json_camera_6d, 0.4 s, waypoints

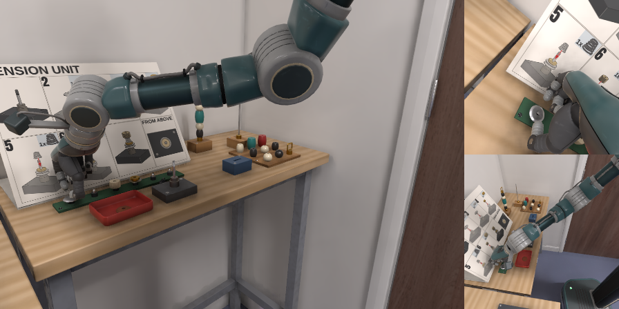R -322 81 632, -4 96 28, -69 -23 68, 22, tips 17 21 107, 17 73 108, 6 43 74, -10 40 66, -21 39 60. Base. Camera 1154, 2 -95 -31
{"arm": {"position": [-0.322, 0.081, 0.632], "rotation": [-0.721, 0.166, -0.673, -0.692, -0.230, 0.684], "gripper": 0.022, "thumb": [0.017, 0.021, 0.107], "index": [0.017, 0.073, 0.108], "middle": [0.006, 0.043, 0.074], "ring": [-0.010, 0.040, 0.066], "little": [-0.021, 0.039, 0.060]}, "base": [0.000, 0.000, 0.000]}

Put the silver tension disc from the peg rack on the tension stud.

{"arm": {"position": [-0.322, 0.094, 0.635], "rotation": [-0.720, 0.165, -0.674, -0.692, -0.233, 0.683], "gripper": 0.023, "thumb": [0.017, 0.020, 0.107], "index": [0.017, 0.072, 0.108], "middle": [0.006, 0.043, 0.074], "ring": [-0.010, 0.040, 0.066], "little": [-0.021, 0.040, 0.059]}, "base": [0.000, 0.000, 0.000]}
